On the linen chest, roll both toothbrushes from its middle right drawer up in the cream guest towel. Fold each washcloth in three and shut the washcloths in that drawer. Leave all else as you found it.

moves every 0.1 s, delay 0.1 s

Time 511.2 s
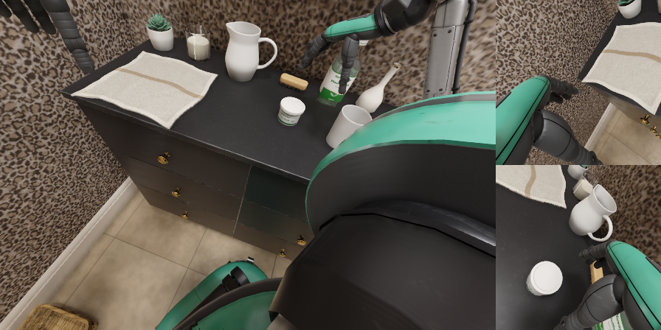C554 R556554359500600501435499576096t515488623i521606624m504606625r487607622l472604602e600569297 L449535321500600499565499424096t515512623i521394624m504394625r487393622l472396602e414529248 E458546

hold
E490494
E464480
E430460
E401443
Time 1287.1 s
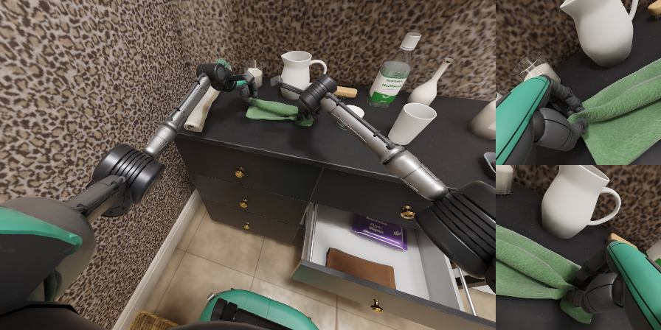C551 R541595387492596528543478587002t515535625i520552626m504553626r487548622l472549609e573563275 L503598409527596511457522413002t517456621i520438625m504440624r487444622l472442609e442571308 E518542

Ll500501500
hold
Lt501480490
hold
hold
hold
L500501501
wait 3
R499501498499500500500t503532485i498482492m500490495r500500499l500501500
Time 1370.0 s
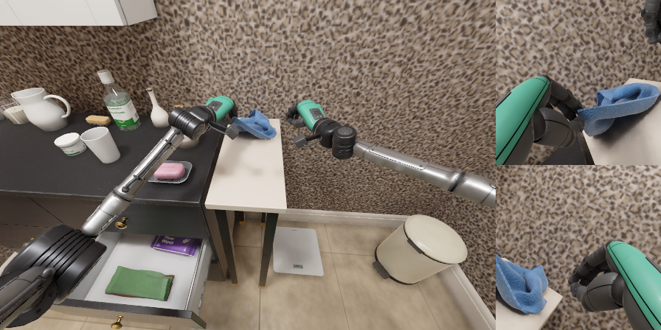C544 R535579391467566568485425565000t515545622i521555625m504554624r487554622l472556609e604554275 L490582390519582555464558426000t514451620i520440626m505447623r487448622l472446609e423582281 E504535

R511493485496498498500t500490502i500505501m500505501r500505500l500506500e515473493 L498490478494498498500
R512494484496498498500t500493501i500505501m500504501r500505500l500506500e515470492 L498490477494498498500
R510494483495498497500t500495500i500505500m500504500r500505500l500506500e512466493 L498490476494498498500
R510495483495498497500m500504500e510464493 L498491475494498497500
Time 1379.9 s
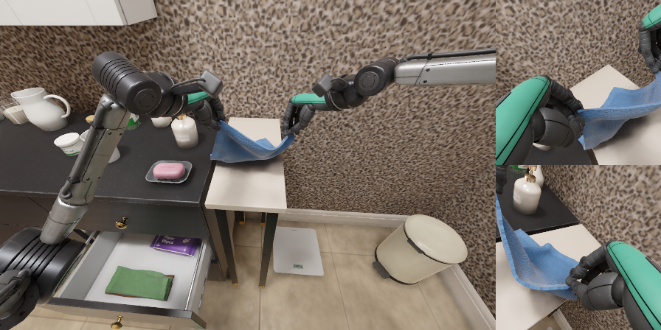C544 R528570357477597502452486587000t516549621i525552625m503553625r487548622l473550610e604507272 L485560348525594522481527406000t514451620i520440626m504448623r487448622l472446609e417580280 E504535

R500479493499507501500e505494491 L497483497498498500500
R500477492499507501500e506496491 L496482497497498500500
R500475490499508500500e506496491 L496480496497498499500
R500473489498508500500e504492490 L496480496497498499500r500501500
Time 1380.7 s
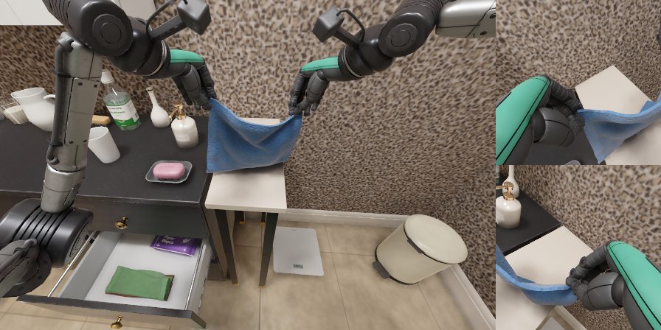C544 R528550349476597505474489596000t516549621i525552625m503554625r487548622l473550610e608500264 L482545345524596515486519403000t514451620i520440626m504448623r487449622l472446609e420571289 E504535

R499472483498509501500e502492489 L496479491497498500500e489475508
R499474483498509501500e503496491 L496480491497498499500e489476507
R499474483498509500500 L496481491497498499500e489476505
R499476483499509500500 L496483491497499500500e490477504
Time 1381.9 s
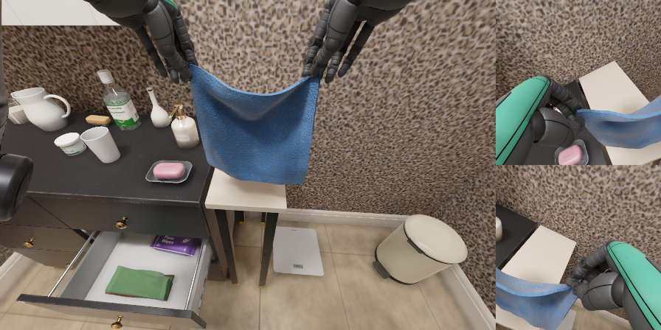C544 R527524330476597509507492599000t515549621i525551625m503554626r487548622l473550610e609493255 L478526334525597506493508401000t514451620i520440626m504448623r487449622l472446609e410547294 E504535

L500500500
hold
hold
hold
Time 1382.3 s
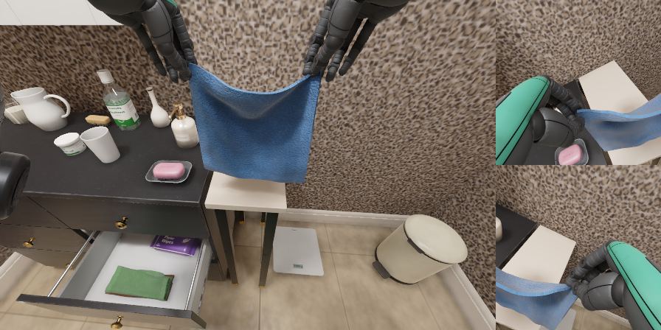C544 R527524330476597509507493599000t515549621i525551625m503554626r487548622l473550610e609493255 L478526334524597505492507401000t514451620i520440626m504448623r487449622l472446609e410546294 E504535

hold
B496502500
B485506500
B473511499
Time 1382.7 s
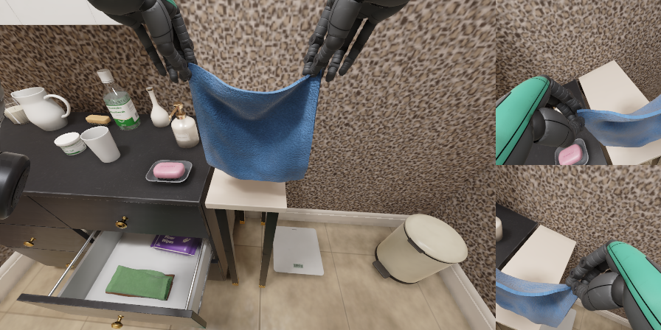C544 R527524330476597509507493599000t515549621i525551625m503554626r487548622l473550610e609493254 L478527334524597505492507401000t514451620i520440626m504448623r487449622l472446609e410546293 E504535

B470512499
B478509500
B490506500
B496510500
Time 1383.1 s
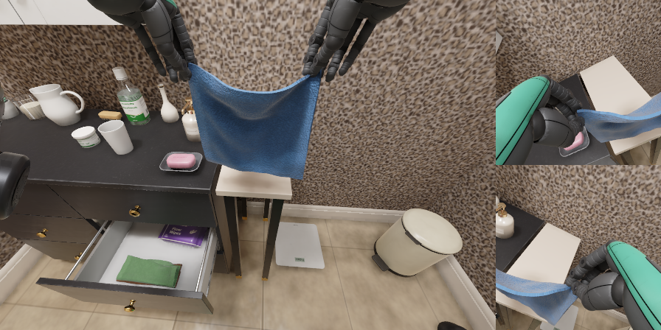C543 R527523330477597510507491599000t515549621i525551625m503554626r487548622l473550610e610494258 L478526334525597506492508401000t514451620i520440626m504448623r487449622l472446609e411546297 E504535

L504504510 B495519500
B491529500
B488538500
B486545500
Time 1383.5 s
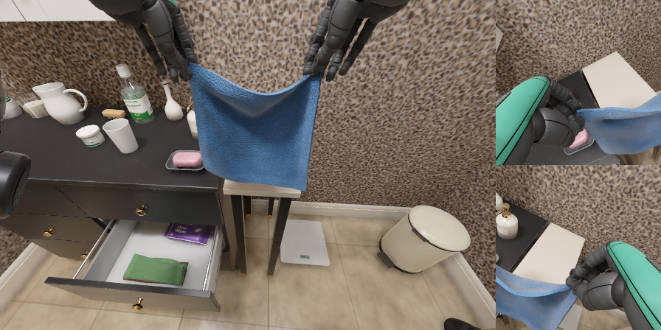C544 R527524330476597508507493599000t515549621i525551625m503554626r487548622l473550610e610493254 L478527334524597505492507401000t514451620i520440626m504448623r487449622l472446609e411546293 E504535

B485548500
B485547500
B487544500
B488539500
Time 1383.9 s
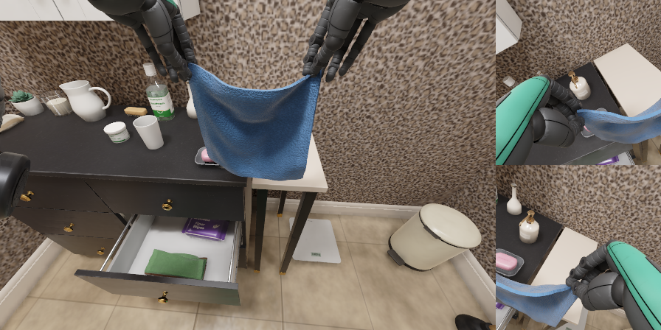C544 R527524330476597509507493599000t515549621i525551625m503554626r487548622l473550610e611493255 L478527334525597505492507401000t514451620i520440626m504448623r487449622l472446609e413546294 E504535

B490531500
B493521500
B497511500
B499506500
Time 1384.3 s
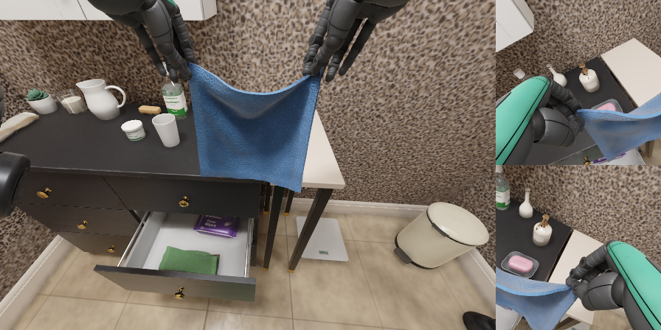C544 R527523330477597509507492599000t515549621i525551625m503554626r487548622l473550610e611493255 L478526334525597505492507401000t514451620i520440626m504448623r487449622l472446609e412546294 E504535

B500507500
B501513500
B501520500
B500527500
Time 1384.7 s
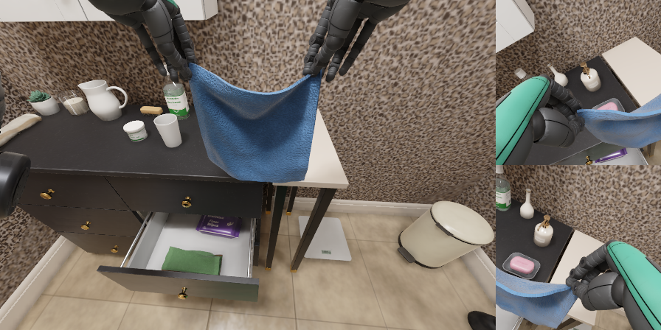C544 R527524330476597509507493599000t515549621i525551625m503554626r487548622l473550610e609493255 L478526334524597505492507401000t514451620i520440626m504448623r487449622l472446609e410546294 E504535

B500533500
B501538500
B501542500
B501547501
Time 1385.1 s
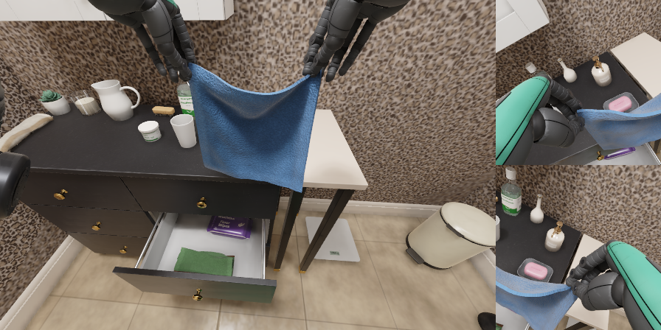C544 R527524330476597509507493599000t515549621i525551625m503554626r487548622l473550610e611493255 L478526334524597505492507401000t514451620i520440626m504448623r487449622l472446609e412546294 E504535

B501552501
B501557500
B501560500
B501563500
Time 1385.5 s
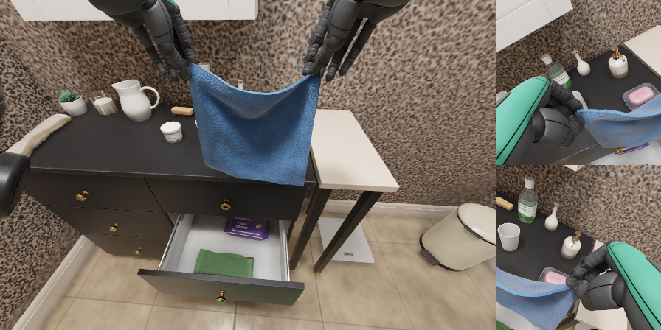C544 R527524330476597509507493599000t515549621i525551625m503554626r487548622l473550610e612493254 L478526334524597505492507401000t514451620i520440626m504448623r487449622l472446609e413546293 E504535

B501564500
B501566500
B501567501
B501568501
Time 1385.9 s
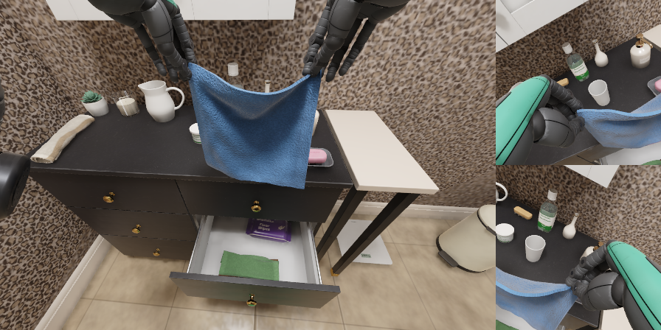C544 R527524330476597509507493599000t515549621i525551625m503554626r487548622l473550610e612493254 L478526334524597505492507401000t514451620i520440626m504448623r487449622l472446609e413546293 E504535

B501568500
B501568500
B501566500
B501564501
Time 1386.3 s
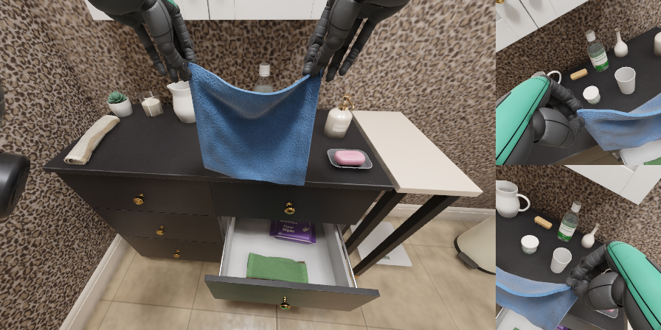C544 R527524330476597509507493599000t515549621i525551625m503554626r487548622l473550610e612493254 L478526334524597505492507401000t514451620i520440626m504448623r487449622l472446609e414546293 E504535

B501561500
B501558500
B501554500
B501550501
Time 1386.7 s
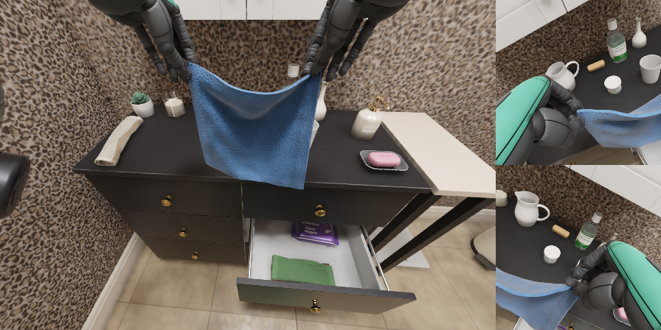C544 R527524330476597509507493599000t515549621i525551625m503554626r487548622l473550610e612493254 L478526334525597505492507401000t514451620i520440626m504448623r487449622l472446609e413546293 E504535

B501546500
B501541500
B501536500
B500530501
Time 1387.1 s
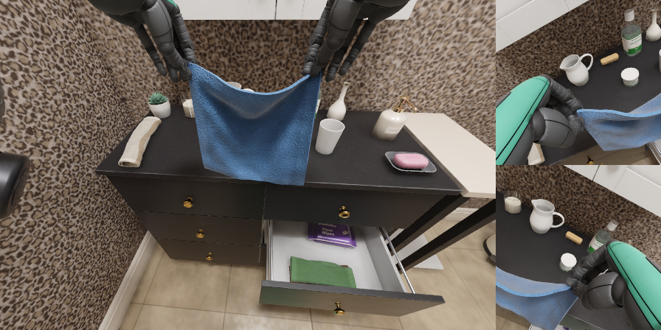C544 R527524330477597509507493599000t515549621i525551625m503554626r487548622l473550610e611493254 L478526334525597505492507401000t514451620i520440626m504448623r487449622l472446609e412546293 E504535

B500524500
B500517500
B500511500
B500505500
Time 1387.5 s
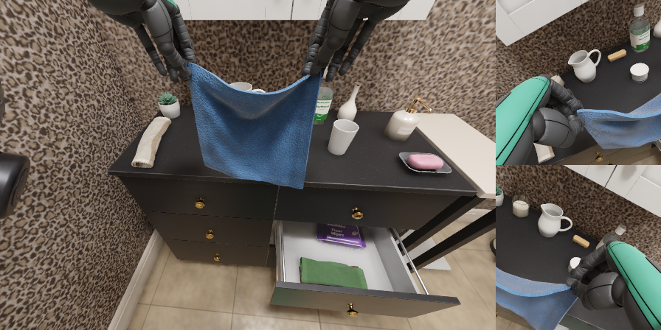C544 R527524330477597509507493599000t515549621i525551625m503554626r487548622l473550610e610493255 L478526334525597505492507401000t514451620i520440626m504448623r487449622l472446609e411546294 E504535

hold
hold
hold
hold
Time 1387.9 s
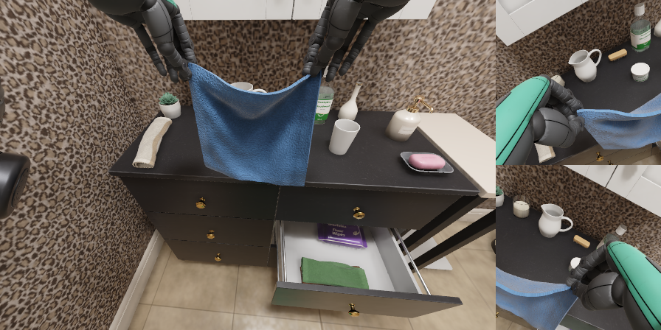C544 R527524330476597509507493599000t515549621i525551625m503554626r487548622l473550610e608493255 L478526334524597505492507401000t514451620i520440626m504448623r487449622l472446609e410546294 E504535

hold
E505503
E524512
E546523
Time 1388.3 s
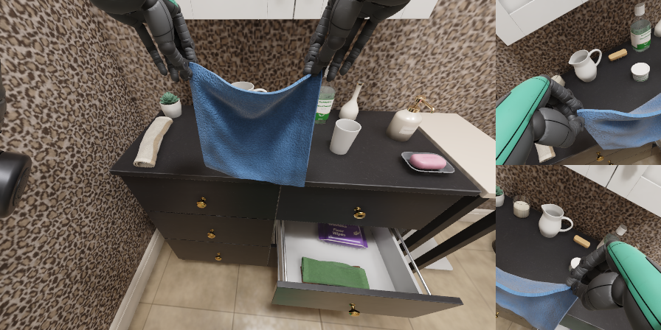C544 R528523330476597509508493599000t515549621i525551625m503554626r487548622l473550610e609493254 L479526334525597505491507401000t514451620i520440626m504448623r487449622l472446609e411546295 E504535

E559529
E549525
hold
hold
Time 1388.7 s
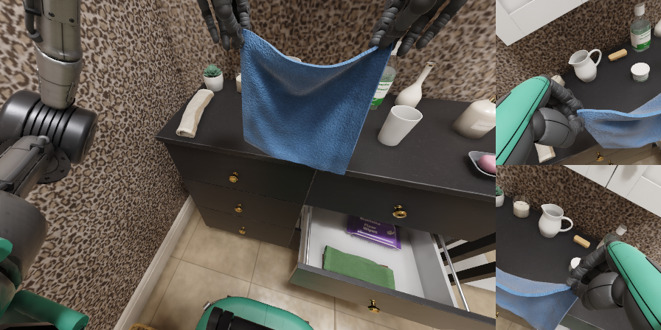C550 R548522324479597514528493596000t515549621i525551625m503554626r487548622l473550610e612491232 L501525338525597500471507405000t514451620i520440626m504448623r487449622l472446609e426544313 E516541

hold
hold
hold
hold
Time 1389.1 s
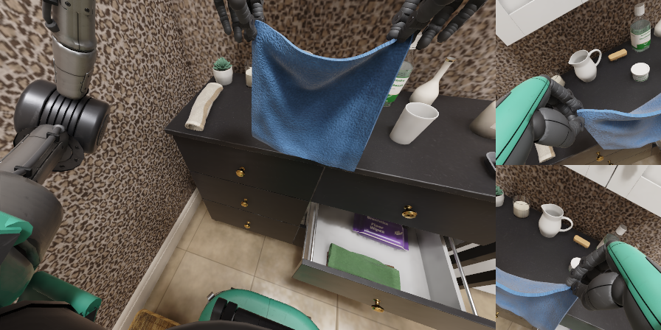C551 R551522323479597514531493595000t515549621i525551625m503554626r487548622l473550610e612491230 L504524338525597499469507405000t514451620i520440626m504448623r487449622l472446609e428544315 E518542

hold
hold
hold
R496501500 L496501500
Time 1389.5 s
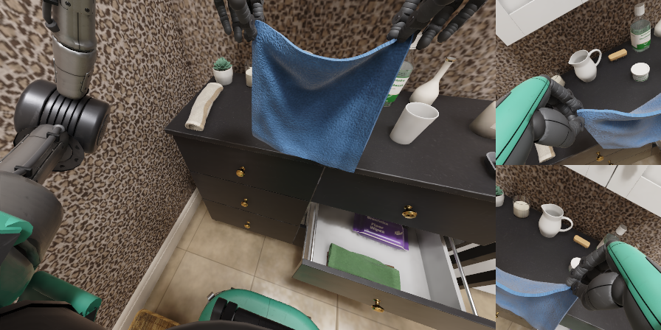C551 R551522323479597514531493595000t515549621i525551625m503554626r487548622l473550610e612491230 L504524338525597499469507405000t514451620i520440626m504448623r487449622l472446609e428544315 E518542

R492503499499500500500 L491503500499500500500e487498496
R486507499498500500500 L485505500499500501500e478495493
R481509499497500500500 L480508499498500501500e471494489
R478512500497500500500 L477510500498500501500e466495485
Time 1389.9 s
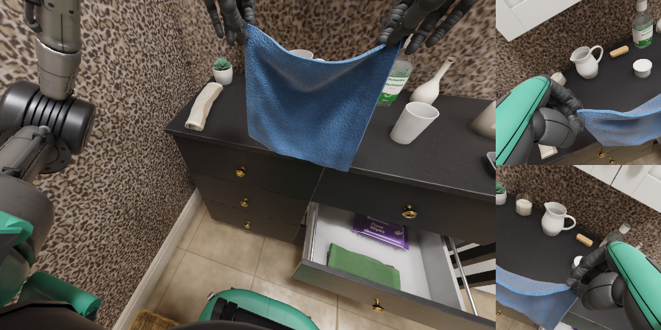C551 R547524322479597513531494595000t515549621i525551625m503554626r487548622l473550610e610490231 L499526338524597498469506405000t514451620i520440626m504448623r487449622l472446609e423543314 E518542

R477514501497500500500 L475513501497500501500e465496482
R478517502497500500500 L476515502497500502500e467496481
R480518503497500501500 L477516503497500502500e472500482
R481519505497500501500 L479518505e476504482
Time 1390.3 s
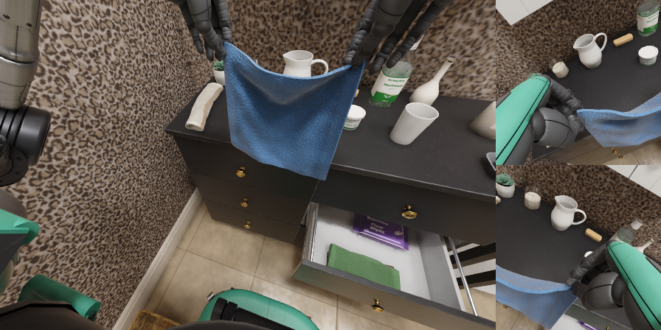C551 R538530323479597508531499595000t515549621i525551625m503554626r487548622l473550610e606488237 L490532339522597494469502405000t514451620i520440626m504448623r487449622l472446609e409542307 E518542

R482522506 L480520506498500501500e478506481
R482524507499500500500 L481522507498500501500
R483524506499500501500 L482524506498500501500
R487524505498500501500 L484525506
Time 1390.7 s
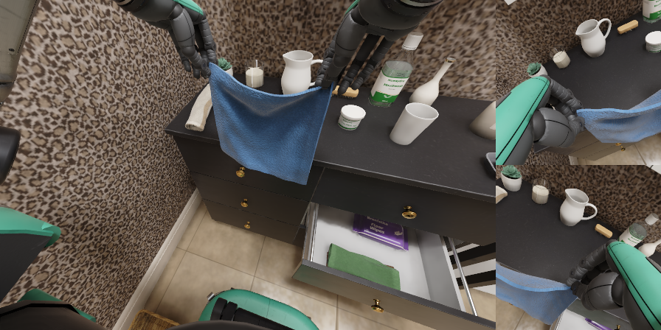C551 R530540326478597505531502595000t515549621i525551625m503554626r487548622l473550610e601487244 L481541341521597491469498405000t514451620i520440626m504448623r487449622l472446609e399543299 E518542

R491521505 L487523506499500501500
R497518509 L492520508e491505489
R502516515e494503510 L497517511
R506514523501500499500 L502515519
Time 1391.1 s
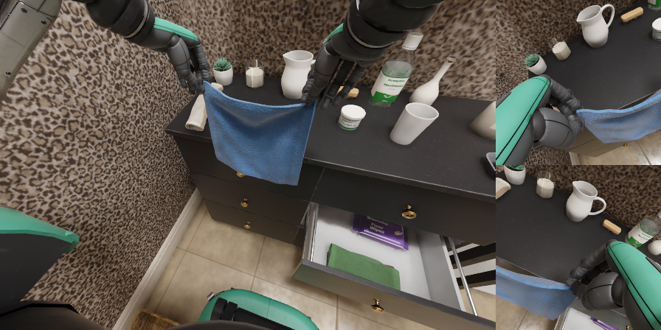C551 R527548329477597504531503595000t515549621i525551625m503554626r487548622l473550610e599489250 L477550344520597490469497405000t514451620i520440626m504448623r487449622l472446609e393544292 E518542

R508512527502500499500 L506512527501499499500
R509510528502500499500 L508511529502499499500
R510509527502500499500 L508509528
R509507525502500499500 L508508527502500500500
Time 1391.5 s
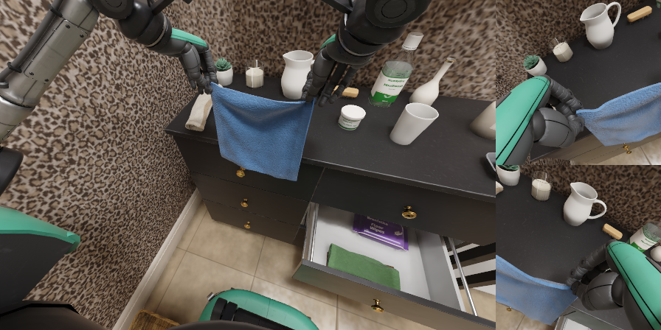C551 R530553340478598505531502595000t515549621i525551625m503554626r487548622l473550610e596492255 L479556355521597491469498405000t514451620i520440626m504448623r487449622l472446609e397549295 E518542

R509507524503500500500e495506509 L508506526503500499500
R509506525503500500500 L508506526503500499500
R510506525503500499500 L508507526503500499500
R510507525503500499500 L508507526503500499500
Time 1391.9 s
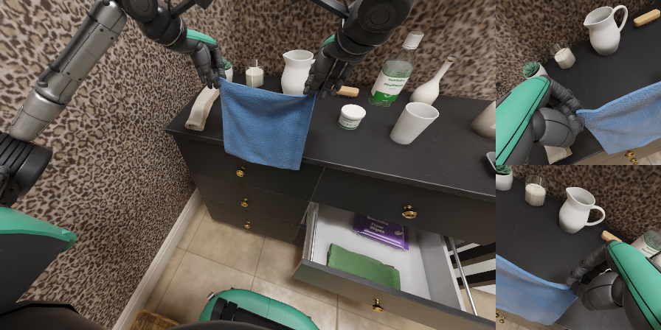C551 R533556351479597508530499595000t515549621i525551625m503554626r487548622l473550610e594495260 L482558366522597494469501405000t514451620i520440626m504448623r487449622l472446609e403552300 E518542

R509509524503500499500 L508509525503500500500
R508511523503500499500 L507511524503500500500
R508513522503500499500e493508510 L507512524503500499500
R508515521503500499500 L507514523503500499500
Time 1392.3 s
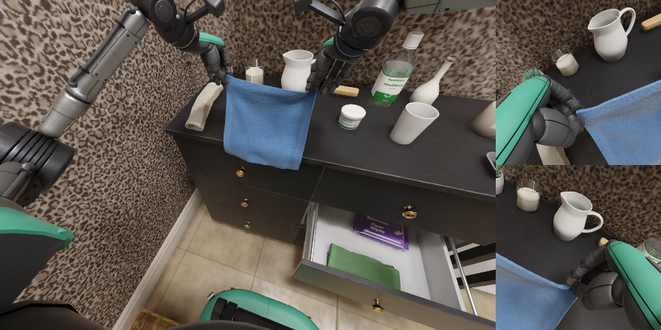C551 R537560361480597511530495595000t515549621i525551625m503554626r487548622l473550610e593499264 L486563377522597497468505405000t514451620i520440626m504448623r487449622l472446609e409554304 E518542

R508515521503500499500 L507515522503500499500
R508515521503500499500 L507515522504500499500
R508515521504500499500 L506516522504500499500
R508516521504500499500 L506516522503500499500
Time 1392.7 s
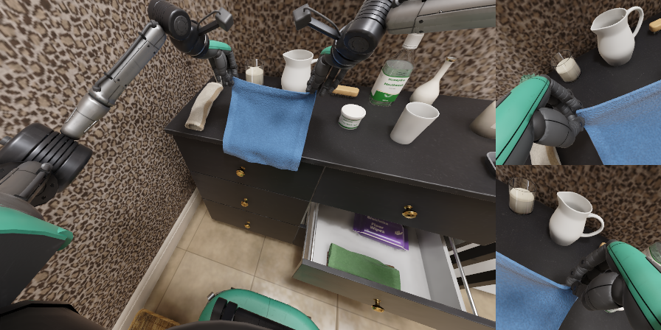C551 R540566370481597515530491595000t515549621i525551625m503554626r487548622l473550610e590504269 L489569386524597501468509406000t514451620i520440626m504448623r487449622l472446609e414557306 E518542

R508516521503500499500 L507516522503500499500
R508516521503500499500e491512511 L507516522504500499500
R507516520503500499500 L506517521504500499500
R507515518503500499500 L505516519503500499500
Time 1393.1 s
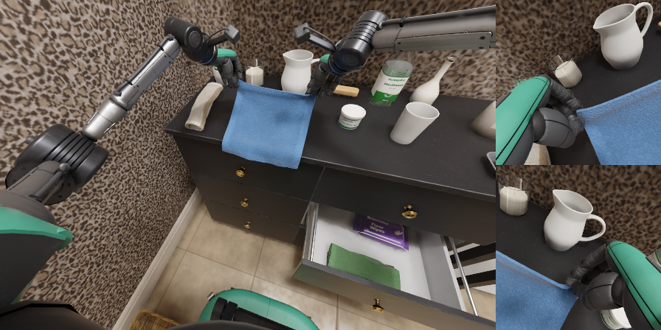C551 R543574379482597519529487595000t515549621i525551625m503554626r487548622l473550610e587510273 L492576396525597505468514406000t514451620i520440626m504448623r487449622l472446609e420559308 E518542

R506513515503500499500 L505513516503500499500
R505510511503500499500e498516506 L504510512
R503507508502500499500e499514504 L502507508
Re500508502 L501503504501500499500
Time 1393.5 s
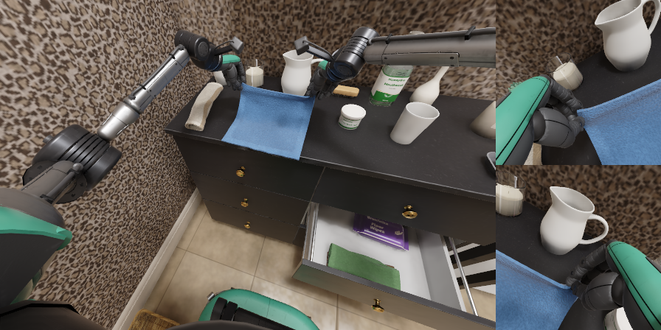C551 R545579385483596522529484594000t515549621i525551625m503554626r487548622l473550610e584516276 L494581402526596508468516407000t514451620i520440626m504448623r487449622l472446609e424560309 E518542

R500500501
hold
hold
hold
hold
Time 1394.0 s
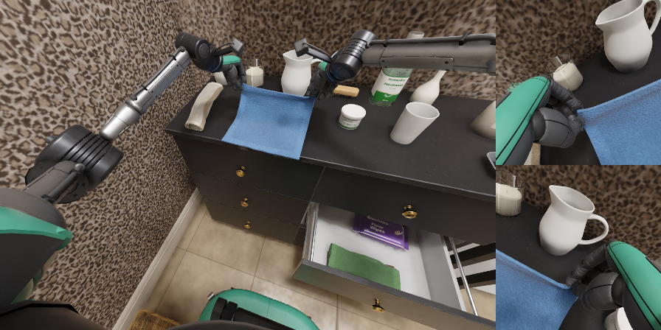C551 R545579386483596523529483594000t515549621i525551625m503554626r487548622l473550610e584518277 L494582403527596509468517407000t514451620i520440626m504448623r487449622l472446609e425561309 E518542

hold
R501499499 L499500499
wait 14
R500501501 L500501501
R501503503501500499500 L501503503
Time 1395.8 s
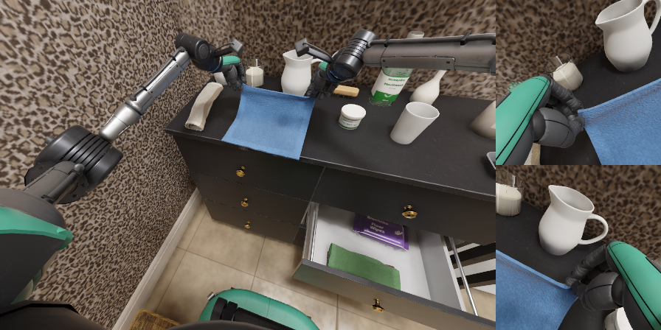C551 R546579386483596523529483594000t515549621i525551625m503554626r487548622l473550610e584518277 L494582403527596509468517407000t514451620i520440626m504448623r487449622l472446609e425561309 E518542

R502506505 L502506505501500500500
R503509507502500499500e498512503 L502508507
R503511509502500499500e498517503 L503510508501500501500
R503512509502500499500 L503511509502500501500
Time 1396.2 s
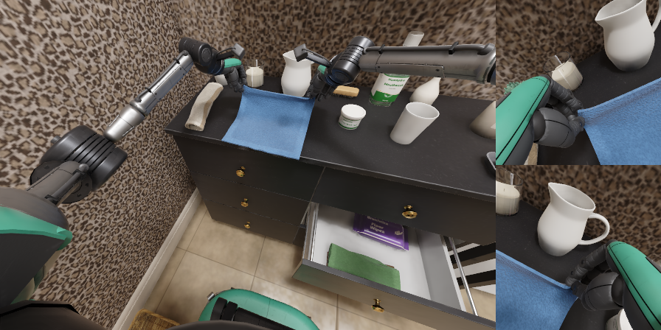C551 R546582389484596524529481594000t515549621i525551625m503554626r487548622l473550610e583521278 L495585405527596509468518407000t514451620i520440626m504448623r487449622l472446609e426561310 E518542

R503513510502500498500 L503513510
R504512510503499498500 L503513510502500500500
R504512510503499498500 L503512509
R504513509503500499500 L503512508
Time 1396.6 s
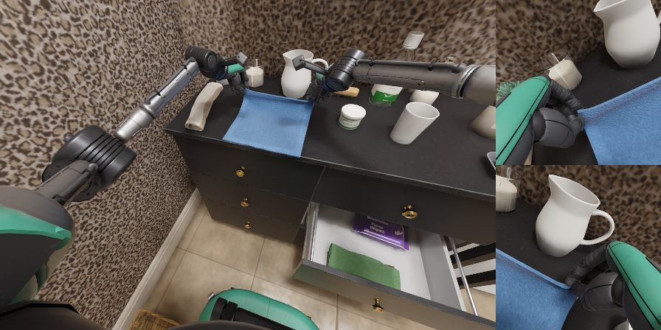C551 R548587393486595527528477593000t515549621i525551625m503554626r487548622l473550610e581527280 L496590409526596511468520408000t514451620i520440626m504448623r487449622l472446609e430562310 E518542

R503513509503500499500 L503512509502499500500
R503512509503500499500 L502513509
R503511508503500499500 L502512508501500499500
R502510507503500499500 L502510507
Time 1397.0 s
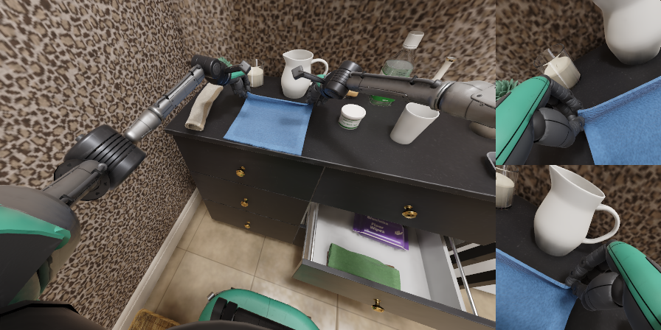C551 R549593397488594531527474592000t515549621i525551625m503554626r487548622l473550610e577532281 L497596413526596513468521408000t514451620i520440626m504448623r487449622l472446609e434563311 E518542

R502508505 L502507505501500500500
R502505504502500499500 L501505504
R501501503t502512494i495490495m501494497r500502500l500502500 L500502502501500500500t504489495i500516494m500501499r500498500l500499500
R501498502502500499500t501499500i496497498m501499498r500506500l500504499 L501499502502500499500t502503501i501508498m500496501r500494500l500495500
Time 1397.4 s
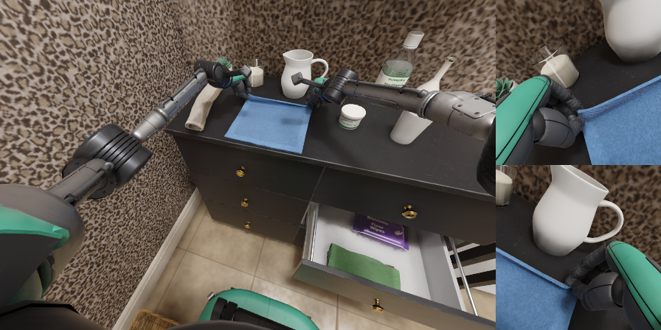C551 R550596399488594533527471592000t515549621i525551625m503554626r487548622l473550610e574536282 L498599415527595514468522408000t514451620i520440626m504448623r487449622l472446609e438563312 E518542

R501495503503500499500t500485504i497509501m501507500r500509500l499512500 L501496503503500499500t501515504i500500499m500492502r500490500l500491500
R501494503t501487504i500504500m501502500l500505500 L501495503i499501499m500494502r500493500l500494500
R501492503501499500500t500480504i499509500m500507500r500510500l500507500 L501492503t501519503i499495499m500492501r500492500l500493500
R500489503i499504500m500503500r500504500 L501489503t500507501i500497500m500497500r500497500l500497500
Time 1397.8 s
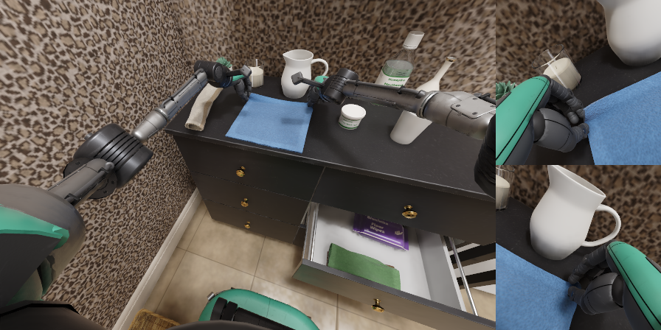C551 R550594401489593536527468591005t516538624i522557625m504558626r487557622l472558609e574536282 L498597417528595516468525409009t515464624i521441625m504441625r487440622l472439609e438563312 E518542

R501485503499500501500t500491500i498510500m500509499r500508500l500507500 L501485503499500500500t500506500i500494500m500494500r500495500l500494500
R501483503497501501500i498509499m500508499l500508500 L501483502497500501500
R501488502t500499499i499509499m500508499r500505500l500506500 L501488501t500501500
Ri499505500
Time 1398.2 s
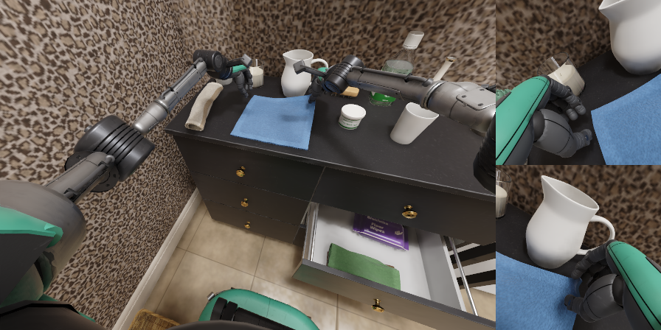C551 R551588402488594533527471592025t515527625i520568625m504568625r487565622l473567609e573534282 L499591418527595514468523408023t515472624i521434625m504435625r487435622l472432609e440560313 E518542

hold
Ri500500501m501499501 L500499500
Ri500498501m501498501
Rm501497501
R499499498499500500500t500503500i501500500m500500499r500499500l500499500 L500500498t500501500m500499500r500499500l500499500
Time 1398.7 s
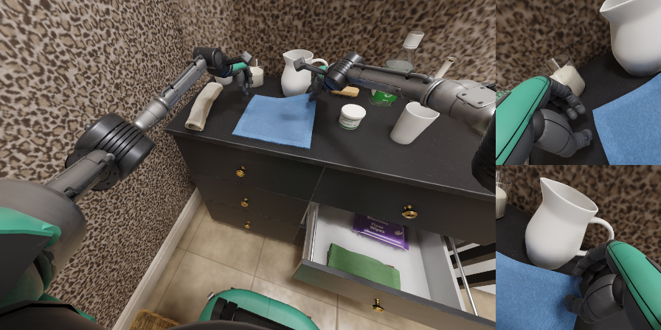C551 R551588402488594533527471592027t515528624i520570625m504570625r487566622l472568609e572534282 L499591418527595514468522408023t515472624i521434625m504434625r487434622l472432609e440559314 E518542

R497500494498500501500t500499501i501498500m500498500r500501500l500501500 L500500494499500501500
R494500489496501501500t500496501i500501500m500501500r500503500l500503500e506490498 L500500488497499501500t500504500i500497500m500497500r500496500l500497500
R492499484494501502500e509487497 L500499482495499502500t500503500r500497500
R489499480492501502500t500495500i500504500m500503500r500505500l500505500 L499499479494499502500t500505500i500495500m500496500r500495500l500495500e485501497
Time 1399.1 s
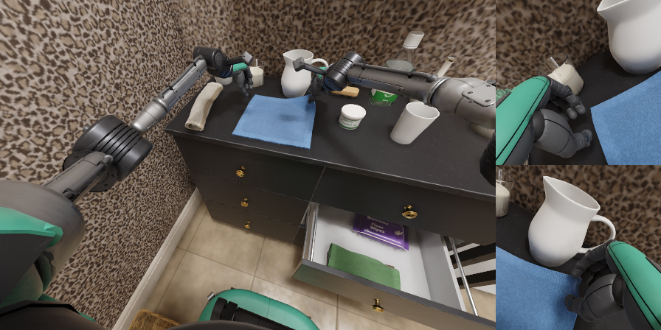C551 R549589400488594531528474592026t515527625i521568626m504569625r487567622l473569609e574532282 L499591415526596512468521407025t515473624i521433625m504433625r487433622l472431609e438560313 E518542

R488500478491501502500m500503500 L500499477494500503500t500503500r500497500
R488500479491501502500t500496500i500504500m500504500r500504500l500504500 L500500477494500503500t500504500i500496500m500496500r500496500l500495500
R488499480491501502500i500504500m500504500r500503500l500503500 L500500477494500503500t500503500m500497500
R489500481491501502500t500497500i500504500m500504500r500503500l500503500 L500500480494499502500t500503500i500497500m500497500r500497500l500497500
